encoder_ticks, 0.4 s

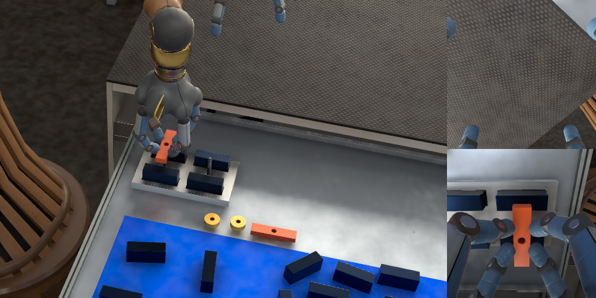R joints -56 83 101 108 100 82 -17, 641 -200 94, 0 0 -100, -80 60 0, 30, tips 0 -25 178, 25 1 178, 2 24 178, -24 -1 178. L joints 33 113 -104 102 -70 73 -26, 671 94 276, 0 0 -100, 0 -100 0, 195, tips 0 110 179, 110 0 179, 0 -110 179, -110 0 179. Torso joints 428. Camera 1051 -1281 1147, -19 71 -68, 94 33 8
1412,2996,3198,3281,3187,2979,1857,30,0,-25,178,25,1,178,2,24,178,-24,-1,178,2420,3334,866,3210,1257,2875,1747,195,0,110,179,110,0,179,0,-110,179,-110,0,179,428

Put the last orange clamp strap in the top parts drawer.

1419,3012,3187,3274,3166,2982,1945,15,1,-16,173,12,-8,171,-5,12,172,-13,7,172,2419,3334,866,3210,1257,2875,1747,195,0,110,179,110,0,179,0,-110,179,-110,0,179,428
